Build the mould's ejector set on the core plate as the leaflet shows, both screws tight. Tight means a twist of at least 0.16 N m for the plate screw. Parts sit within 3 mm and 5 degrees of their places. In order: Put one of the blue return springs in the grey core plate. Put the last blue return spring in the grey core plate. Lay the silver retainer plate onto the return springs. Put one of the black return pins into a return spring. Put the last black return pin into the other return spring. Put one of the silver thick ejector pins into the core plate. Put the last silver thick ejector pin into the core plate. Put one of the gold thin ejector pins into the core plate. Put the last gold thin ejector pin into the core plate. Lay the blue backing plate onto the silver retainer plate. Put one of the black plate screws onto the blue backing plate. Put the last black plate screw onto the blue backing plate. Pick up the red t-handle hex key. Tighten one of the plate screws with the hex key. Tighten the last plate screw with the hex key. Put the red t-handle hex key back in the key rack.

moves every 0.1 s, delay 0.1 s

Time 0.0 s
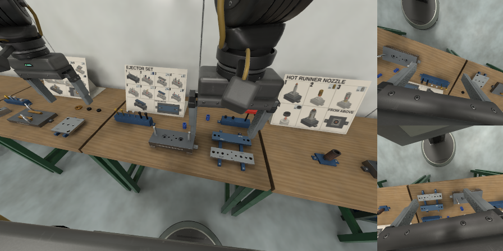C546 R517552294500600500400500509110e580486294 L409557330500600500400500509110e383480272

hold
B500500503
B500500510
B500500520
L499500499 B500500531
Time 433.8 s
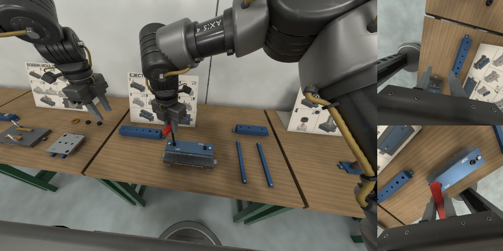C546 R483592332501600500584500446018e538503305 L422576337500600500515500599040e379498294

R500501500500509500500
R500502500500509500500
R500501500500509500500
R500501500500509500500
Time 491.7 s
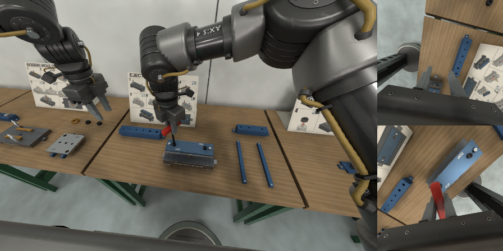C546 R483593332501600501574500433018e538506307 L422576337500600500515500599040e379498294

R500501500
R500502500
R501502500
R501503500
hold
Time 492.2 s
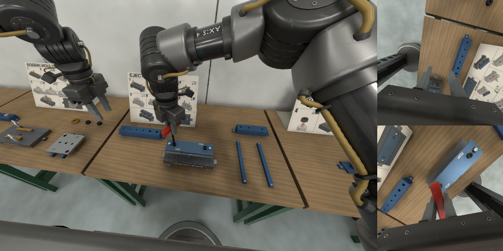C546 R483594332501600501574500433018e538506307 L422576337500600500515500599040e379498294

R500502500
hold
hold
hold
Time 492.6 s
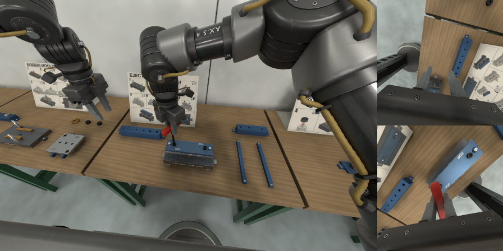C546 R483594332501600501574500433018e538506307 L422576337500600500515500599040e379498294

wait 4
R500503500
hold
R500504500500506500500
R500504500500518500500
R500504500500528500500
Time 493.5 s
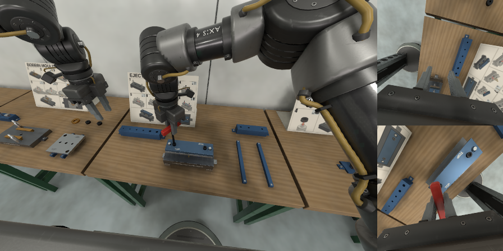C546 R483594332501600501570500429018e538506307 L422576337500600500515500599040e379498294

R500503500500533500500
R500500501500497500500
hold
R500500500
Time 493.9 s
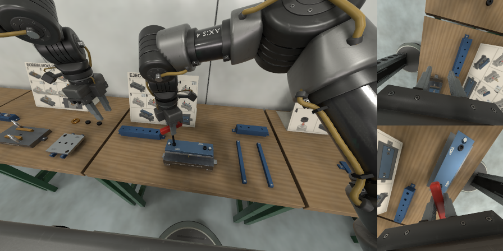C546 R483594332501600500560500420018e538508308 L422576337500600500515500599040e379498293

R500500500501499500500
R500500500
hold
hold
R500500501500500500500
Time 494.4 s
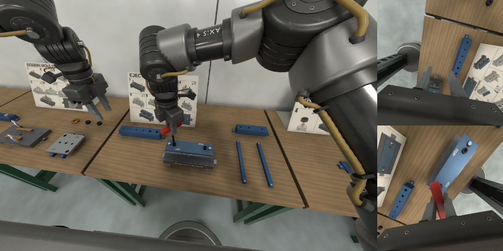C546 R483594332501600501562500422018e539508308 L422576337500600500515500599040e379498293

hold
R500500500500501500500
R500500500
R500500499501501500500
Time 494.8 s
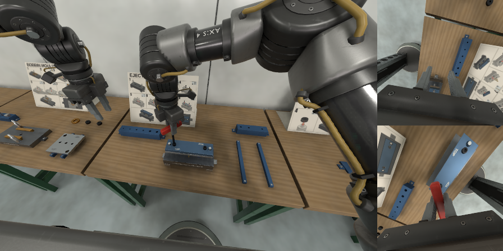C546 R483594332501600500562500421018e539508308 L422576337500600500515500599040e379498294

hold
R500500500500501500500
hold
R500500500500501500500
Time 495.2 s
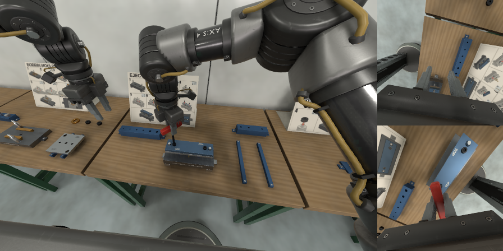C546 R483594332501600501560500420018e539508308 L422576337500600500515500599040e379498294

hold
R500499500500501500500
R500500500500502500500
hold
